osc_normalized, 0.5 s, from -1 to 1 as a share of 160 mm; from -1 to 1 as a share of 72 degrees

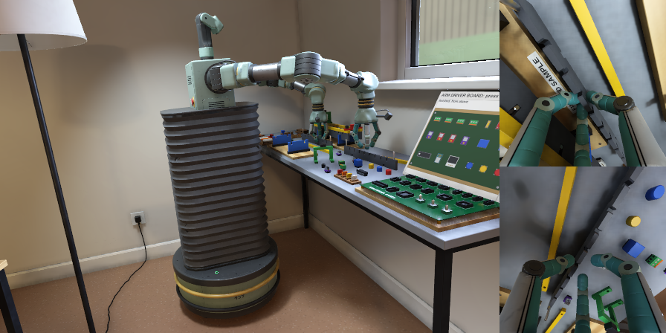R 556 -436 797, 0 0 -100, -100 0 0, 30, tips 0 -23 146, 20 11 146, -20 11 146. L 563 -8 761, 0 0 -100, -100 0 0, 8, tips 0 14 146, 9 -7 145, -9 -7 145. Base. Camera -241 -1632 1093, 24 94 -24, 96 -27 -10

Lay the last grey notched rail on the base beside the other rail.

[0.000, 0.000, 0.000, 0.000, 0.000, 0.000, 0.58, 0.000, 0.000, 0.000, 0.000, 0.000, 0.000, 0.000, 0.000, 0.000, 0.001, 0.000, 0.072, 0.000, 0.000, 0.000, 0.91, 0.000, -0.106, -0.070, -0.108, 0.073, -0.087, 0.105, 0.070, -0.083, 0.000, 0.000, 0.000]
